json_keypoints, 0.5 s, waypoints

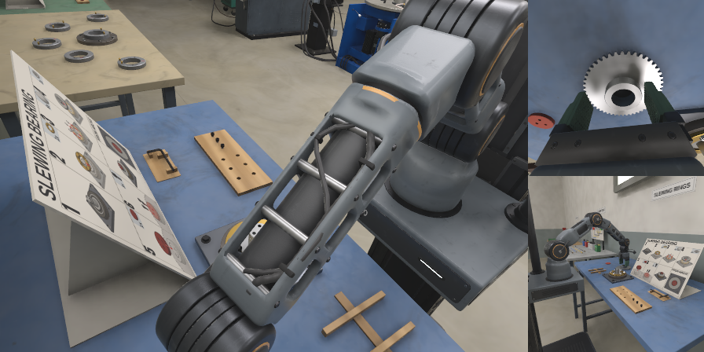R 602 110 38, 0 0 -100, 0 -100 0, 81. Base. Camera 652 214 482, -47 -61 -63, -83 55 8
{"arm": {"points": [601.8, 109.8, 157.7, 602.0, 160.6, 37.8, 601.9, 59.8, 37.5]}, "base": [0.0, 0.0, 0.000]}

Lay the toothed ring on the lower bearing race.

{"arm": {"points": [603.2, 109.5, 142.6, 602.6, 153.6, 22.6, 603.1, 65.4, 22.6]}, "base": [0.5, 0.0, 0.000]}
